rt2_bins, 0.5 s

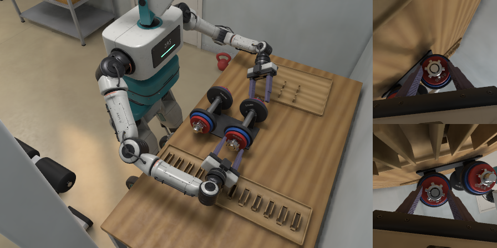R 539 -165 86, -11 97 -24, -92 -1 39, 70. L 535 122 87, 33 -85 -42, 79 0 62, 70. Base. Camera 737 -811 988, -35 55 -76, 86 52 -1

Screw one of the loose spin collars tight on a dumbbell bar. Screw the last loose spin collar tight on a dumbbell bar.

0 127 128 127 127 62 128 115 128 127 128 127 193 128 115 128 128 128
